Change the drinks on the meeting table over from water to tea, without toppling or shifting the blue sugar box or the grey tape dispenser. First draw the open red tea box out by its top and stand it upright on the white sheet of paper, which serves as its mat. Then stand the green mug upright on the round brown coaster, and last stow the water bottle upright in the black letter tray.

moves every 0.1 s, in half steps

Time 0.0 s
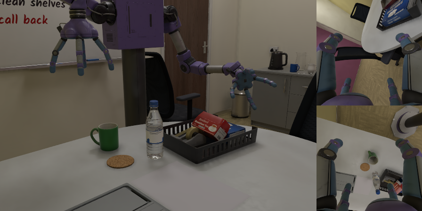C515 R426532514500600500598500520195t500390679i609500679m500609679r391500679 L624576598510529405403524497195t500610679i610500679m500390679r390500679

Rt500501500i499500500m500499500r501500500
R501498492500500496500t500512500i488500500m500488500r512500500
R507496479498502488500
R511494465495504481500t500510499i489500499m500489499r511500499
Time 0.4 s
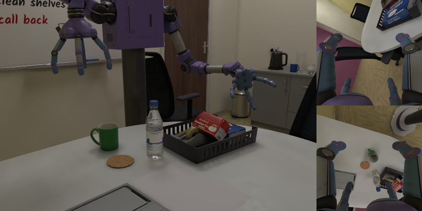C515 R427531512506600499598495519177t500402679i598500679m500598679r402500679 L624576598510529405403524497195t500610679i610500679m500390679r390500679

R511494459495506476500t500506499i497500499m500497499r503500499
R511494455494506473500t500505500i496500500m500496500r504500500
R512494453492506473500t500498501i493500501m500493501r507500501
R512496453490506474500t500508503i478500502m500478502r522500502
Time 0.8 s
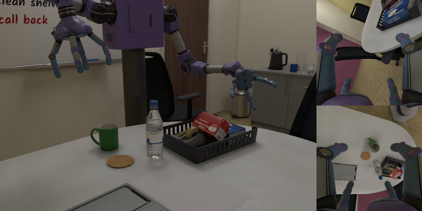C515 R430530503522597495597479516168t500406679i593500679m500593679r407500679 L624576598510529405403524497195t500610679i610500679m500390679r390500679

R509498454489508476500t500500501i496500501m500496501r504500501
R509502454488508477500t500513501i485500501m500485501r515500501
R511504455488508477500t500498498i511500498m500511498r489500498
R511508455488508477500
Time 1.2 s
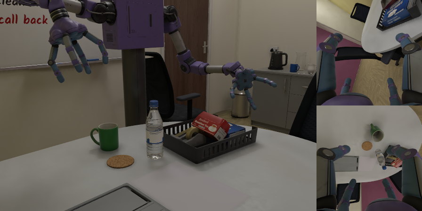C515 R433530492539591485592463513152t500412680i584500680m500584680r416500680 L624576598510529405403524497195t500610679i610500679m500390679r390500679

R510512456487508479500
R513514460485508480500
R516516463485508480500i502500500m500502500r498500500
R519516467487506484500
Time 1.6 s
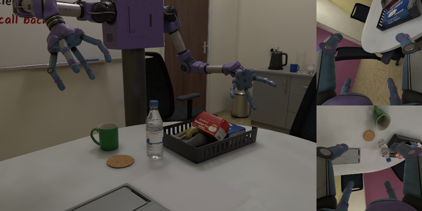C515 R436533484551582474586451512165t500408679i593500679m500593679r407500679 L624576598510529405403524497195t500610679i610500679m500390679r390500679

R520514469490504489500
R522510470492504492500
R520508474493504495500
hold
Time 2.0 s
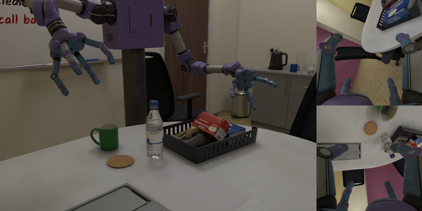C515 R440535478554578469584447513166t500408679i593500679m500593679r407500679 L624576598510529405403524497195t500610679i610500679m500390679r390500679

hold
hold
hold
R500502491496504500500
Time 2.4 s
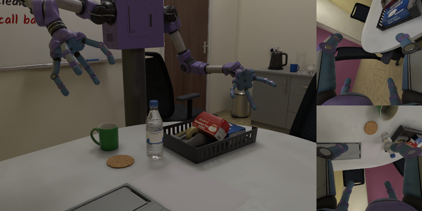C515 R440535478554578469584447513166t500408679i593500679m500593679r407500679 L624576598510529405403524497195t500610679i610500679m500390679r390500679

R500504485492508499500
R503504482490512498500
R507500483490512493500
R511498485489508491500
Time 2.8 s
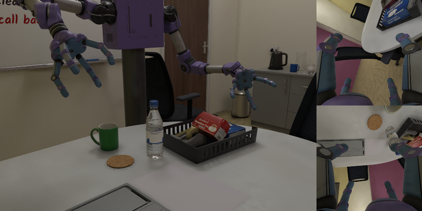C515 R440535474554574459583445510166t500408679i593500679m500593679r407500679 L624576598510529405403524497195t500610679i610500679m500390679r390500679

R513498486489506486500
R514498489489504484500
R513500490492502483500
R510504491493498482500
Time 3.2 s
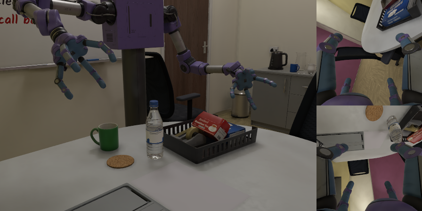C515 R443534472560565453577437512166t500408679i593500679m500593679r407500679 L624576598510529405403524497195t500610679i610500679m500390679r390500679

R508504492495498482500
R505504493495498482500
R502504494495498487500
R502504496497498492500
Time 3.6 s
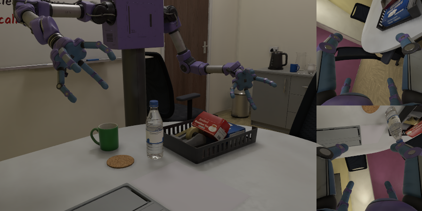C515 R444535471567556452570430516166t500408679i593500679m500593679r407500679 L624576598510529405403524497195t500610679i610500679m500390679r390500679

hold
hold
hold
R502506496496500489500
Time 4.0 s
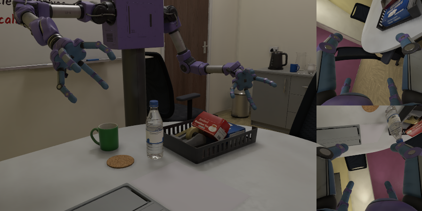C515 R445535470568555451568429517166t500408679i593500679m500593679r407500679 L624576598510529405403524497195t500610679i610500679m500390679r390500679

R506512492492502479500
R511518485488504473500
R516516483484508471500
R520514480481512472500
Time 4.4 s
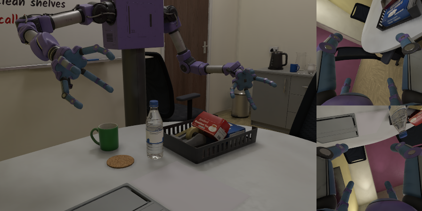C515 R447537467575536444555419521166t500408679i593500679m500593679r407500679 L624576598510529405403524497195t500610679i610500679m500390679r390500679

R517510475479514473500
R521504472479518473500
R522500468480520476500
R525494467481524479500
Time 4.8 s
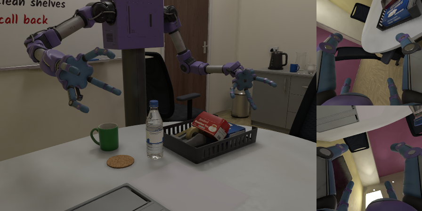C515 R451537462573517433544414527166t500408679i593500679m500593679r407500679 L624576598510529405403524497195t500610679i610500679m500390679r390500679

R525492463480526480500
R527490462483528484500
R529488463485530485500
R531484463487532485500
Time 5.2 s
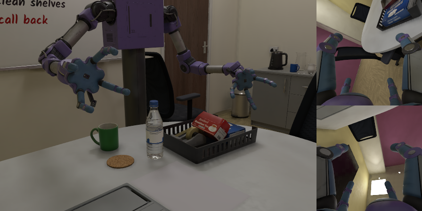C515 R457534452557498418539413530166t500408679i593500679m500593679r407500679 L624576598510529405403524497195t500610679i610500679m500390679r390500679

R533484464492534488500
R537482464496536489500
R541482466500536489500
R544482469504536491500
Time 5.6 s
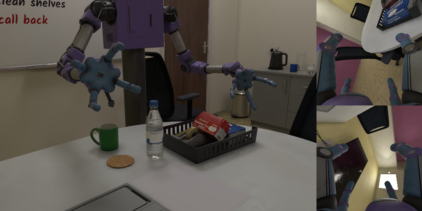C515 R463531445538492408539411524166t500408679i593500679m500593679r407500679 L624576598510529405403524497195t500610679i610500679m500390679r390500679

R545482472508536492500
R552482477512534492500
R555484483518532493500
R561488490522530494500
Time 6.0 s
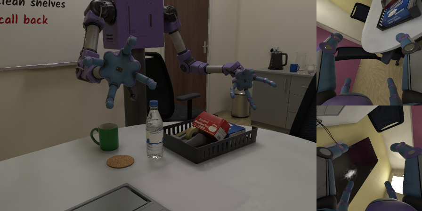C515 R474528440513501401537407504166t500408679i593500679m500593679r407500679 L624576598510529405403524497195t500610679i610500679m500390679r390500679

R564492497526526496500
R570496504528522495500
R571500511532518496500
R574506519534514497500
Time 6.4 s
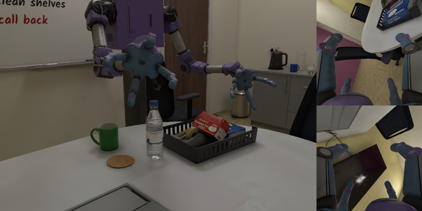C515 R488528441499521402534408479166t500408679i593500679m500593679r407500679 L624576598510529405403524497195t500610679i610500679m500390679r390500679

R576510526536510498500
R579516534536506498500
R579518539537504501500
R577524544537502501500
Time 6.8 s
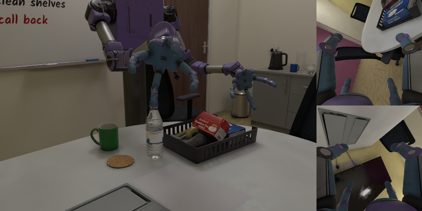C515 R505533449495545411532417455166t500408679i593500679m500593679r407500679 L624576598510529405403524497195t500610679i610500679m500390679r390500679

R575528548537498501500
R571534553538496499500
R569536556537494501500
R568540560537492501500
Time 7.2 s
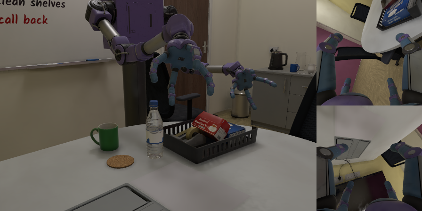C515 R520541461497567426535431437166t500408679i593500679m500593679r407500679 L624576598510529405403524497195t500610679i610500679m500390679r390500679

R564542563537492501500
R561542566537490501500
R557544569537490501500
R554546571537490501500
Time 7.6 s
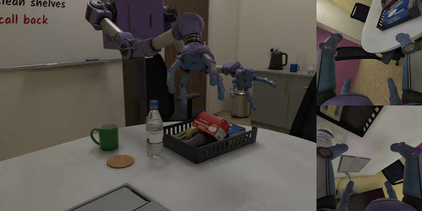C515 R531549474501582442539447425166t500408679i593500679m500593679r407500679 L624576598510529405403524497195t500610679i610500679m500390679r390500679

R551550574537490501500
R548548575535488500500
R543550577535488500500
R538548578536490498500
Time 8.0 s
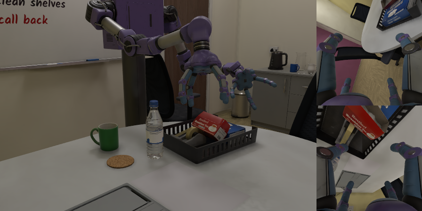C515 R543562493504594468547469417166t500408679i593500679m500593679r407500679 L624576598510529405403524497195t500610679i610500679m500390679r390500679

R535550581536490498500
R531548579534490497500
R525542572531492498500
R519532561527494499500
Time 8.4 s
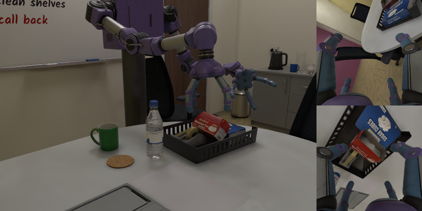C515 R549571510507599490552488415166t500408679i593500679m500593679r407500679 L624576598510529405403524497195t500610679i610500679m500390679r390500679

R517524551522494499500
R508516532513496499500
hold
R499502502503500499500
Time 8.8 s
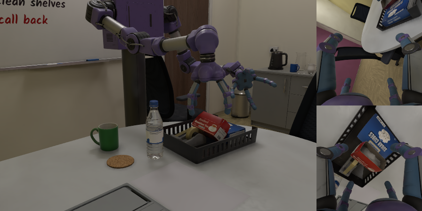C515 R551574516507600498554494416166t500408679i593500679m500593679r407500679 L624576598510529405403524497195t500610679i610500679m500390679r390500679

hold
hold
R506524501
R512546503499500502500
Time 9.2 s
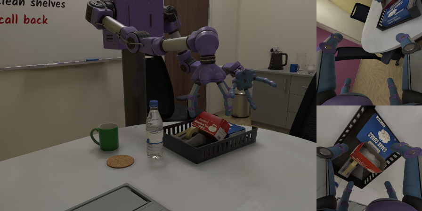C515 R552577516507600499554495416166t500408679i593500679m500593679r407500679 L624576598510529405403524497195t500610679i610500679m500390679r390500679

R513556506
R511548505
R507546505500502500500
R506538502
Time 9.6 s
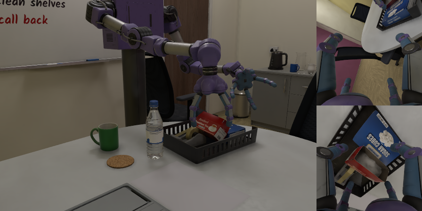C515 R554587517506600499553496415166t500408679i593500679m500593679r407500679 L624576598510529405403524497195t500610679i610500679m500390679r390500679

R504522502
hold
hold
R500502500
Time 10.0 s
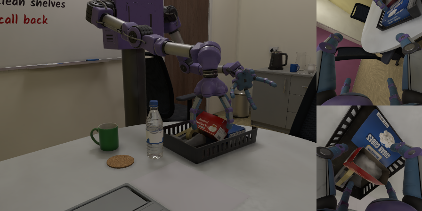C515 R554589518507600499553495415166t500408679i593500679m500593679r407500679 L624576598510529405403524497195t500610679i610500679m500390679r390500679

hold
Rt500521502m500486502r514500502
hold
Rt500503505m500495503r514500501
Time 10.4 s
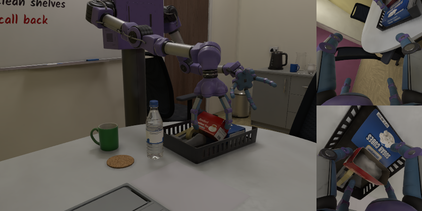C515 R554589518507600499553495415137t500425681i593500679m500582681r418500680 L624576598510529405403524497195t500610679i610500679m500390679r390500679

Rt500503505m500495503r514500500
Rt500503505m500495503r512500500
Rt500506503m500495502r510500499
Rt500510503m500495503r507500499
